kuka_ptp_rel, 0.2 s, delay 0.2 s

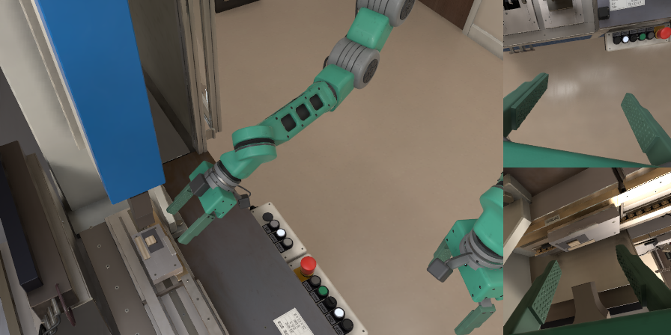R joints -21 -7 39 68 140 64 -163, 623 -82 155, 75 -5 -66, 12 99 6, 76. L joints 22 -55 84 92 112 160 -114, 315 351 278, 7 -2 -100, -39 -92 -1, 104. Torso joints 543. Base. Camera 781 497 1022, -33 -56 -76, -86 50 0

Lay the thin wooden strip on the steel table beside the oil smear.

R: PTP_REL {A1 1.09, A2 0.97, A3 -1.33, A4 -1.20, A5 1.09, A6 -4.99, A7 -0.68}
